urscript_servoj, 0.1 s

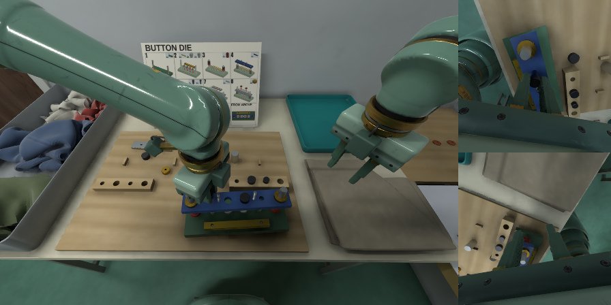R joints 126 60 -106 131 -109 104 -89, 380 -236 195, 0 0 -100, -81 -59 0, 38. L joints 127 16 -115 124 125 -74 3, 356 43 141, 0 0 -100, 90 -44 0, 16. Torso joints 268. Base. Head 0 50. Camera 173 -1 498, 64 0 -77, 0 -100 0
servoj([2.1947, 1.0387, -1.8518, 2.2934, -1.9052, 1.8179, -1.5512]) # right
rq_move(166) # right
servoj([2.2245, 0.2874, -2.0025, 2.1595, 2.1801, -1.2899, 0.0464]) # left
rq_move(217) # left
set_torso([0.268])
set_base([0.000, 0.000, 0.0000])
set_head([-0.0019, 0.8742])

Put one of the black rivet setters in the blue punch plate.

servoj([2.1995, 0.2753, -2.0196, 2.1548, 2.1425, -1.2769, 0.0569]) # left
rq_move(255) # left
set_base([0.000, 0.000, 0.0001])
set_head([-0.0030, 0.8742])
